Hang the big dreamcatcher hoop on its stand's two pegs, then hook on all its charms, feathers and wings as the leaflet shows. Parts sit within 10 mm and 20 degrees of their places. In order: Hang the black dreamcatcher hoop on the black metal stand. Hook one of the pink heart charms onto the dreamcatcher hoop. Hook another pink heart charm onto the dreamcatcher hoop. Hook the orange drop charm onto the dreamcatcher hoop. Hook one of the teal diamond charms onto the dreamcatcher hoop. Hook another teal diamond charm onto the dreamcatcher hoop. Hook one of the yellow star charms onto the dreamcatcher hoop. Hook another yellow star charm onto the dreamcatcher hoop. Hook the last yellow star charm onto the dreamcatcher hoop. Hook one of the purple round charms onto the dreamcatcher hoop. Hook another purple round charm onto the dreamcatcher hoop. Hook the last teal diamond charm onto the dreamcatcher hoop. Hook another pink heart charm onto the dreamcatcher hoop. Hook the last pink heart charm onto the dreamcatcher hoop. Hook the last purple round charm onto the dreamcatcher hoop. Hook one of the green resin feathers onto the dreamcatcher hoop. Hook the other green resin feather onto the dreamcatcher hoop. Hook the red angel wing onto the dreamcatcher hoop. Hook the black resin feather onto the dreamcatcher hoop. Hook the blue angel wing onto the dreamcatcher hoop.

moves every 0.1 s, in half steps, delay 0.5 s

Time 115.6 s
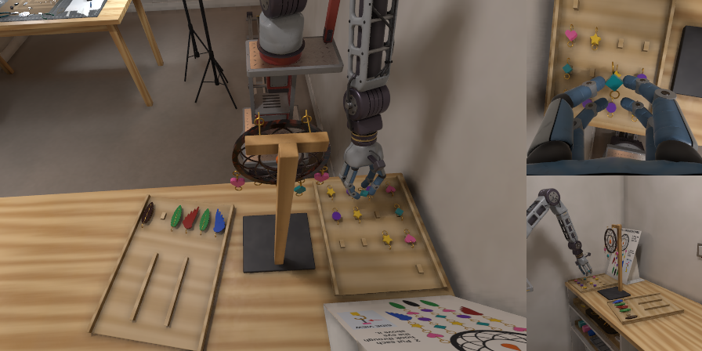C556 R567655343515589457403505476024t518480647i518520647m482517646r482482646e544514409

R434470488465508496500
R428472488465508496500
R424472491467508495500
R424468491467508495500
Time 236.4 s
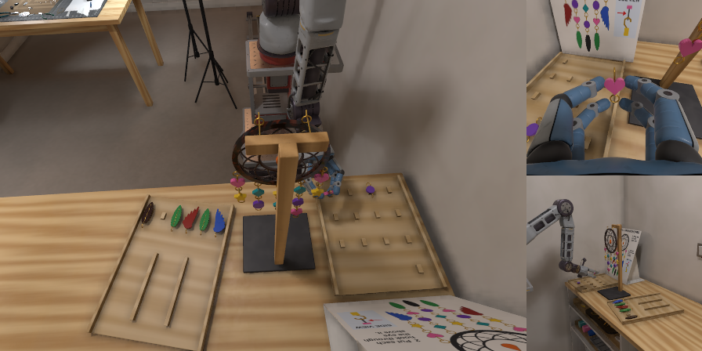C556 R539652338520539410403496477025t518480646i518521646m482515644r482486645e525534389

R414496471480510496500
R426496462484508496500
R444494465487506498500
R463494473489504497500
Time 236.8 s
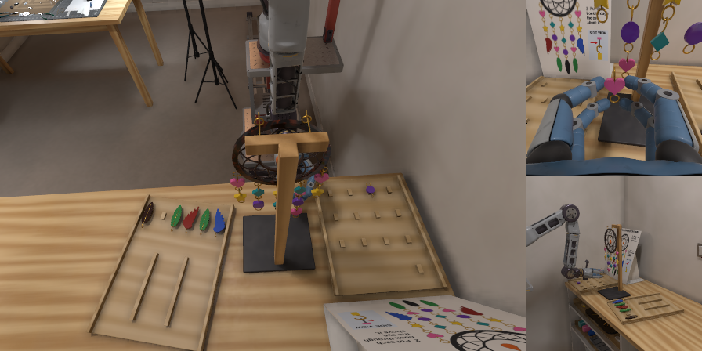C556 R520647333513517402401498486025t518480646i518521646m482515644r482486645e509543385

R480494483
R495496489
hold
R501502498
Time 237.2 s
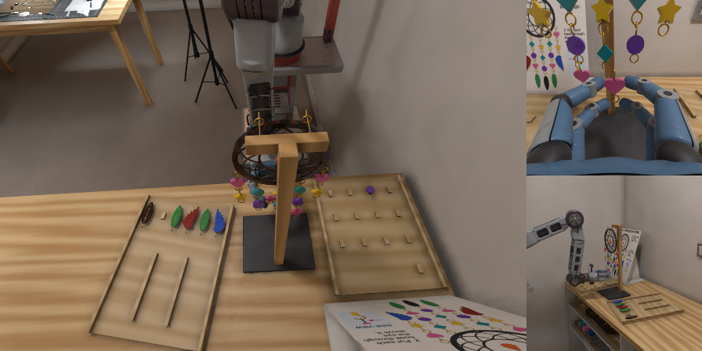C556 R503645327507503400400499493025t518480646i518521646m482515644r482486645e497549384

hold
hold
R498498499
R494498495
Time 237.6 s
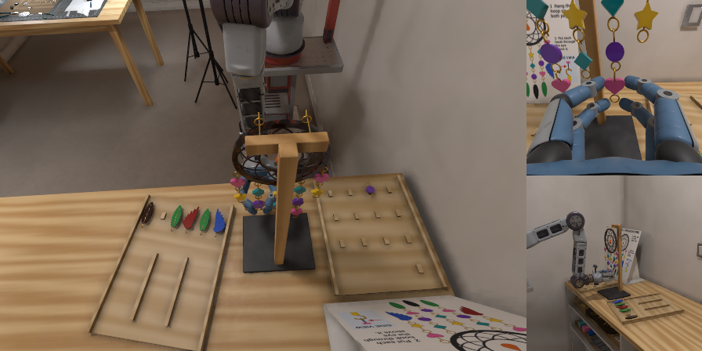C556 R500644324506499400400500494025t518480646i518521646m482515644r482486645e496550384

R495498491
R500500487
R502500487
R501500489
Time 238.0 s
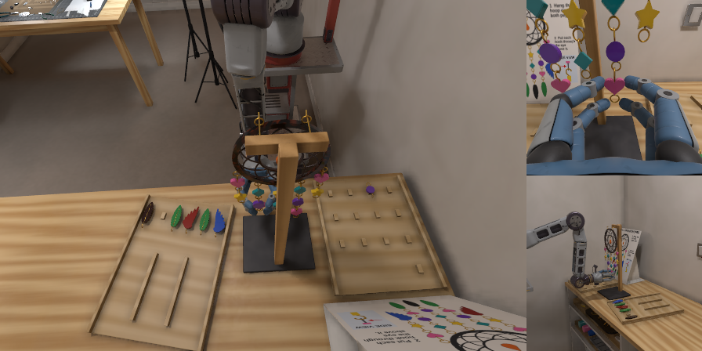C556 R500644323506500400400500494025t518480646i518521646m482515644r482486645e495550384

R499500490
R499500490
R502502491
R502502493
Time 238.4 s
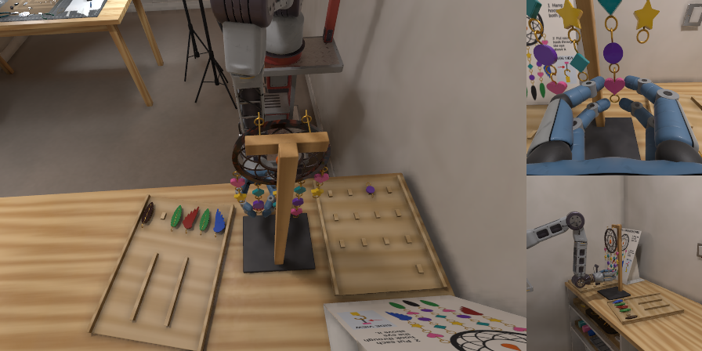C556 R499644321506500400400500494025t518480646i518521646m482515644r482486645e496550384

R501502496
R499502498
R500504500
R500506500
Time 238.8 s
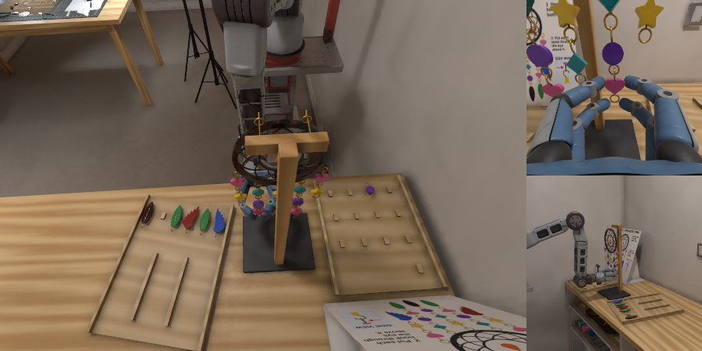C556 R499644319506500400400500494025t518480646i518521646m482515644r482486645e496550384

R500506500
R499504502
hold
hold
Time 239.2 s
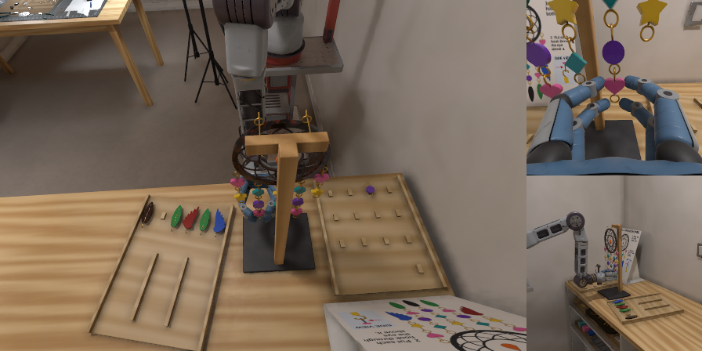C556 R500645319506500400400500494025t518480646i518521646m482515644r482486645e496550384

hold
R504500499
R506500498t500503499i500495499
Rt500501500i500498500
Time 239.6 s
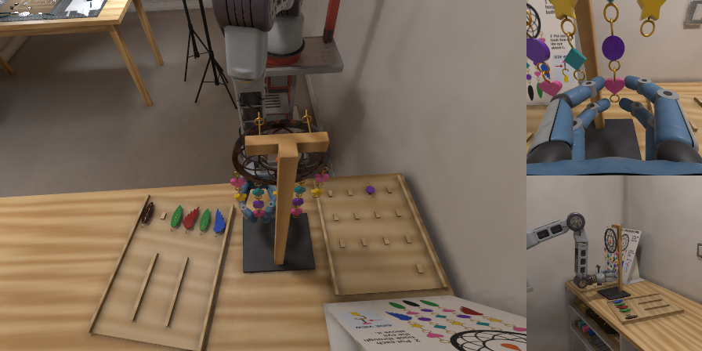C556 R499645319506500400400500494025t518480646i518521646m482515644r482486645e496551383

Rt500499500i500501500
Rm500501500r500499500
Rt500499500i500501500m500502500r500498500
Rt500499500i500501500
Rt500497500i500503500m500504500r500496500
